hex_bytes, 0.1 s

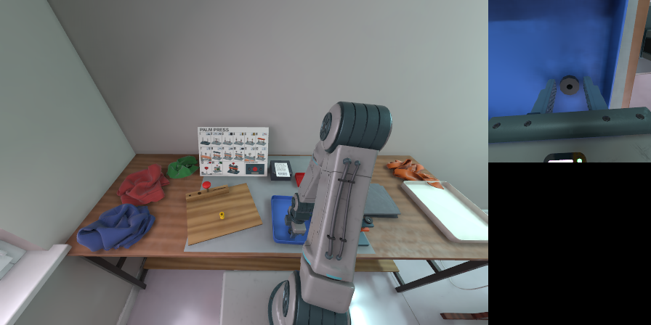R 219 733 345, 0 100 0, -2 0 -100, 40. Base. Head 0 42. Camera 1553, 0 67 74, 100 0 0

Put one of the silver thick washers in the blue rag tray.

800800767800800800B03800800800800800
